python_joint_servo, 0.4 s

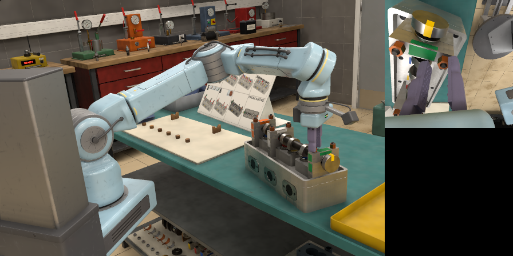R joints 31 74 -92 92 38 110 125, 227 -525 169, -1 0 -100, -97 25 1, 23. Torso joints 500. Base. Camera -688 -627 535, 87 39 -32, 38 -92 -9
arm.servo_j([0.539, 1.291, -1.599, 1.604, 0.661, 1.929, 2.188])
arm.gripper.move(0.023)
torso.move(0.500)
base.move(0.000, 0.000, 0.000)

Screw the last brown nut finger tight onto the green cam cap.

arm.servo_j([0.547, 1.275, -1.580, 1.611, 0.662, 1.912, 2.139])
